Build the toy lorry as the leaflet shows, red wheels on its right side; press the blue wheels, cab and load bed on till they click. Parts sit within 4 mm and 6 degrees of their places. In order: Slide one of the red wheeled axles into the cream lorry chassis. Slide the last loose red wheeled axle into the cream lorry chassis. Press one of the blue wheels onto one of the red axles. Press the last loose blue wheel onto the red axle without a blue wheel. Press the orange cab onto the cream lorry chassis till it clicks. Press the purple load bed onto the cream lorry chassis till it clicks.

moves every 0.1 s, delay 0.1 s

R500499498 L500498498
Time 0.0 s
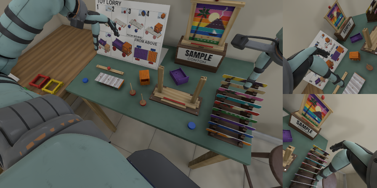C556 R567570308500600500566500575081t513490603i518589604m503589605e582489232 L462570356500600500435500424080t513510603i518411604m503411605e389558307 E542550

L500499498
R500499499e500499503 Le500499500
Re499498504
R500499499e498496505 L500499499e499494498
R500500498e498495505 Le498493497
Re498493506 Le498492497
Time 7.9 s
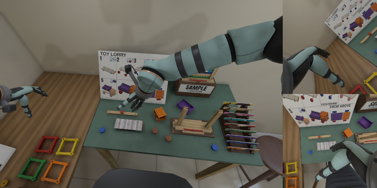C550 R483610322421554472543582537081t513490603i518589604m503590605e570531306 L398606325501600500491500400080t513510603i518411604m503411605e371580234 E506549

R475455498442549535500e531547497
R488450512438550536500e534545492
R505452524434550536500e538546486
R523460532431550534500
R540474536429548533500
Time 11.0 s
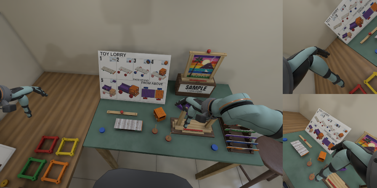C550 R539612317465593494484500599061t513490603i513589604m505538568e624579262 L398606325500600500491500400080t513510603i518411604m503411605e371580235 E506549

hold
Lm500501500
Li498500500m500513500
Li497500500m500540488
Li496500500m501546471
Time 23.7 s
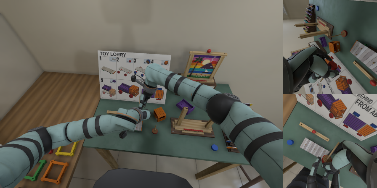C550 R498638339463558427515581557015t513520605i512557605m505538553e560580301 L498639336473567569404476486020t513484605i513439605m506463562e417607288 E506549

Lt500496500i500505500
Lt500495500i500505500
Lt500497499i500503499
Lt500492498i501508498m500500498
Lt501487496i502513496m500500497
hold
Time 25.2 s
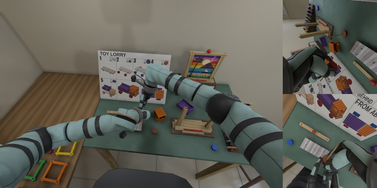C550 R498638339463558427515581557015t512520605i512557605m505538553e560580301 L498639336473567569404476486014t513480604i513443605m506463555e417607288 E506549

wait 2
Rt500507498i501493498
Rt500501500i500499500
Rt500499500i500501500
Rt500499500i500502500
Rt500498500i500502500
Rt500498500i500503500
Rt501492500i500508500m500499503
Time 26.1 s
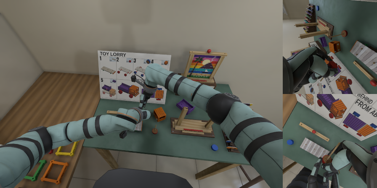C550 R498638339463558427515581557019t512517605i512559605m505538553e560580301 L498639336473567569404476486015t513480604i513443605m506462553e417607288 E506549

Ri501509500m500500505
Rm500500505
Ri500503500m500500505
Rm500499504
Rm500499503
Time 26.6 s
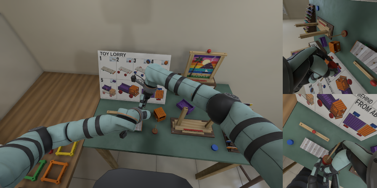C550 R498638339463558427515581557030t513510605i513569605m505537560e560580301 L498639336473567569404476486015t513480604i513443605m506462553e418607288 E506549

Rm500500502
hold
R502497501m500500501
R503494504
R507490509
R513486514
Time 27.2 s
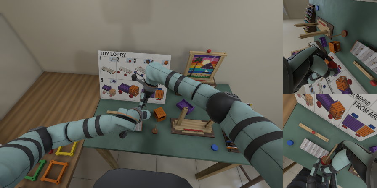C550 R499637341463558427515581557030t513510605i512569605m505537562e559580302 L498639336473567569404476486015t513480604i513443605m506462553e417607288 E506549

R519481514501499500500 L501500497499500500500
R522477511503496502500 L501503493
R517474505506491504500t500505500i500495500 L499508484496500499500
R505472499510485505500 L496515472491502496500
R493476494513481507500i500495500 L492519463486504494500e479499488
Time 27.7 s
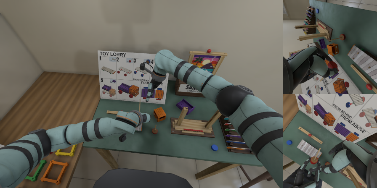C550 R508626347468562428506577564027t513512605i512566605m505536562e565574303 L498642331475571566404477488015t513480604i513443605m506462553e417608286 E506549

R484485490514479508500t500504500i500494500 L488519458479505492500
R479493488514478508500t500504500i500494500 L487520457475506490500
R477498487515477508500t500504500i500494500 L486523458474506490500
R478503488515478509500t500505500i500494500 L488527464476505491500t502486497
R482511489514478509500t499505500i500494500 L492532473480505492500
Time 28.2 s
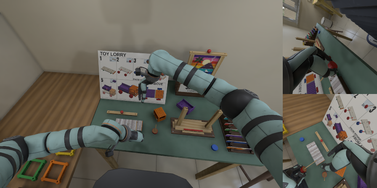C550 R499621342486578439465554577017t513517605i513558606m505536562e570577302 L492655308494594533400492505014t513480604i514443605m506462553e404605280 E506549

R487521490514478508500t500505500i501494500 L495528484486504494500
R489529491514479508500t500505500i501494500 L498517494493502497500
R490534492514479508500t500505500i501494500 L500508500
R491535492514479508500t500506500i500495500 L500502500499500500500
R492535492514479509500t500506500
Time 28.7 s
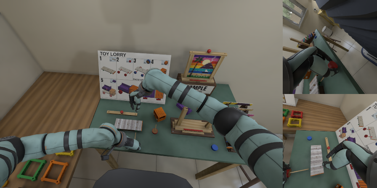C550 R491637338495590458429527565005t513525605i514549606m505536562e567590296 L491666302502599517400500510014t513480605i513443605m506462553e400604278 E506549

R491536492515479509500t500506500
R492534493514481507500t500505498i501495498m500500499
R494530494512484506500t500502500i500500499m500501500
R496525496508489505500i500501500m500500501
R498518497504494502500m500500501
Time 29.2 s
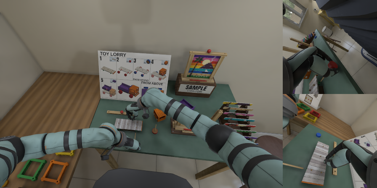C550 R487656336493597478408502539000t513532604i514545605m505537562e563602287 L491666302502599516400500510014t513480605i513443605m506462553e400603279 E506549

R500511498502498501500
R501506499
R501502499
hold
hold
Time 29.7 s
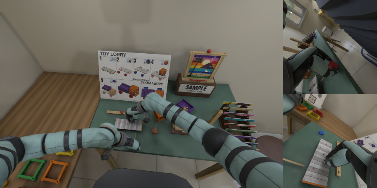C550 R486661335492598481407500536000t513531605i514547605m505537563e561604285 L491666302502599516400500510014t513480605i513443605m506462553e400603279 E506549

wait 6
R501499499
R502499499
hold
hold
hold
R501499499 L501498500
R501500499 L501498501501500500500
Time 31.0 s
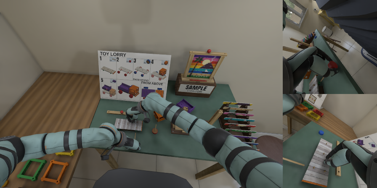C550 R487662336492598481407500536000t513531605i514547605m505537563e561604285 L491666302502599516400500510014t513480605i514443605m506462553e400603279 E506549

R501501499 L501499502
R500501499 L502499502501500500500
R500501499 L502498502
R501501499 L501498503
L501499504
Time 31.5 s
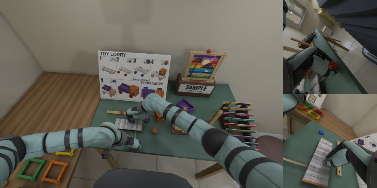C550 R487663336492598481407500536000t513531605i514547605m505537563e560604285 L491666304502598517400500510014t513480605i513443605m506462553e401603279 E506549

Rt500500499 L501499504
hold
hold
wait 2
Rt500501500i500498499m500500499
Rt501505499i501494498m500500498
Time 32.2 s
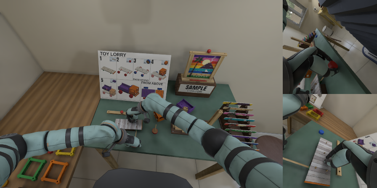C550 R487663336492598481407500536000t513532604i514547605m505537563e560604285 L491666305502598517400500510014t514480605i514443605m506462553e401603281 E506549

Rt501509497i502490496m500500497
Ri502491497m500500497
Rt499497501i499504501m500500501 L500499499
L500499497
Rt500497501 L500499495
Rt500497501m500500501 L500499494
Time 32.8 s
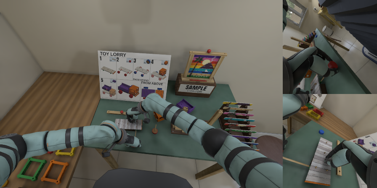C550 R487663336492598481407500536000t513534603i514546605m505537561e560604285 L491666305502598517400500510014t514480605i514443605m506462553e401603280 E506549

Ri500502501 L501499495
Rt500496502 L501498497
hold
hold
Rt499495501
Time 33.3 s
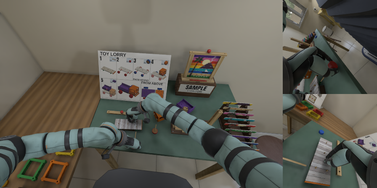C550 R487663336492598481407500536000t513533604i514547606m505537562e560604285 L491666303502598517400500510014t514480605i514443605m506462553e401603279 E506549

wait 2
Rt500495501i499500500
hold
Rt500495501
hold
L501499499
L503499500500497500500
Rt499495501 L506499501500494500500
hold
Rt499496501i500499500
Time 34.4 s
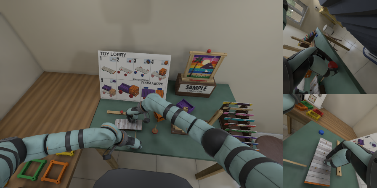C550 R487663336492598481407500536000t513531605i513547606m505537562e560604285 L492666304501598517400500505014t514480605i514443605m506462553e402605278 E506549

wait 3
Ri500501500
hold
Rt499497501
hold
hold
L501499500
Rt499497500 L501499502
L501498503
L501498503
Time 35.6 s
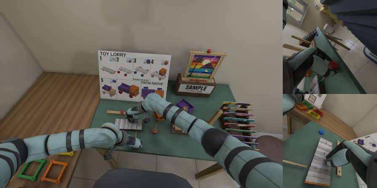C550 R487663336492598481407500536000t513531605i513548606m505537562e560604285 L492666304501598517400500505014t514480605i514443605m506462553e402605278 E506549

L501499504
L501499503
Rt499498501 L501498501
hold
hold
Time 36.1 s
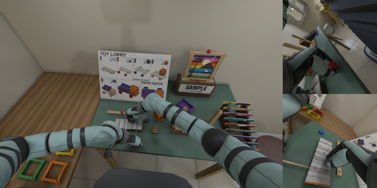C550 R487663336492598481407500536000t513531604i514547606m505537562e560604285 L493666306501598517400500505014t514480605i514443605m506462553e402605280 E506549

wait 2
L501499502
L501499504
Rt499498500 L501499508501499500500
L501500512
L501499516501500500500
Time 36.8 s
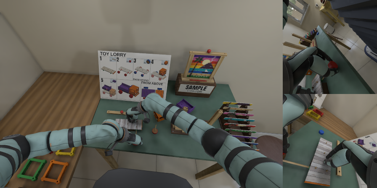C550 R487663336492598481407500536000t513531605i514547606m505537562e560604285 L493666309501598518400500504014t514480605i514443605m506462553e403604281 E506549

L501499519
L501499520
L502499520
Rt499499501 L501498516
L501498512
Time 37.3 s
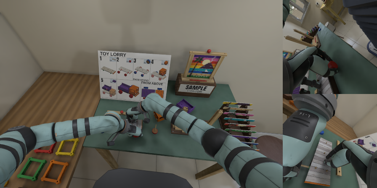C550 R487663336492598481407500536000t513531604i514547606m505537562e560604285 L493667319501598519400500504014t514480605i514443605m506462553e406601287 E506549

L501499507
L500499504
hold
hold
hold
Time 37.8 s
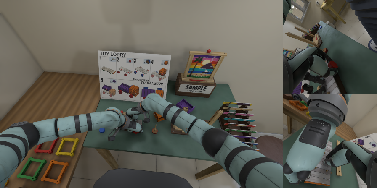C550 R487663336492598481407500536000t513532605i514547606m505537562e560604285 L493667323501598519400500504014t514480605i514443605m506462553e407600289 E506549

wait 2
Rt499498500 Lt500493499i500507499
Lt501500500i500501500
Lt500501500i500499500
Lt500502500i500499500
Lt500502500i500498500
Lt500502500i500497500
Lt500508500i500492500m500501503
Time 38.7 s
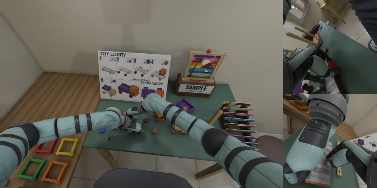C550 R487663336492598481407500536000t513531604i514547606m505537562e560604285 L493667323501598519400500504019t513483605i513440606m506462553e407600289 E506549

Li500492500m500501506
Lm500501506
Lm500500505
Rt499499500 Lm500500504
Ri500499500
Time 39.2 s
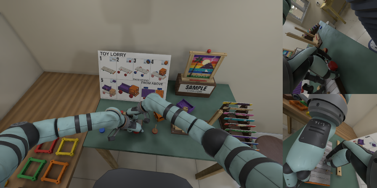C550 R487663336492598481407500536000t513531604i514547606m505537562e560604285 L493667323501598519400500504029t513490605i513432606m506464560e407600289 E506549

hold
hold
R501499498 L501496499
R501495498i500500499 L501491499
R503488498500501500500t500493500i499506499 L499482496t499500500
R507480497500503500500t500489500i499512500 L495472490498500500500
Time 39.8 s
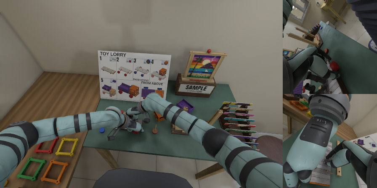C550 R487661335492598481407500537000t512530604i514546605m505537562e561604285 L493664323501598519400500504030t513490605i513432606m506464562e407600289 E506549

R514478495499509501500t501485500i499516500 L489467480494499501500e481485499
R523481492498516502500t501484500i500517500 L481467467488498501500e475481495
R528485491498521503500i500512500 L479472464487498500500
R529488491498524504500 L483479471490499500500
R528491491497525504500 L490487482493500501500
